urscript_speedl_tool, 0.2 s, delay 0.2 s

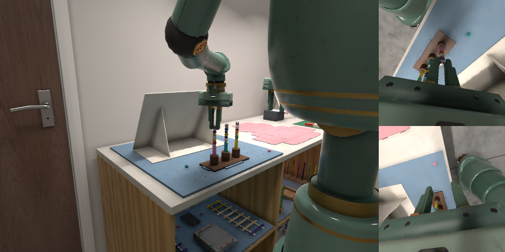R 354 132 892, 0 100 0, 61 0 -79, 40. L 91 177 767, 0 100 -1, -90 0 45, 13. Base. Camera 1142, 0 23 97, 100 0 0

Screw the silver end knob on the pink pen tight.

speedl(in_tool([0.000, 0.000, 0.000, 0.00, 0.00, 0.00]), a=5) # right
rq_move(162) # right
speedl(in_tool([0.000, 0.000, 0.000, 0.00, 0.00, 0.00]), a=5) # left
rq_move(190) # left
set_base([0.000, 0.000, 0.00])
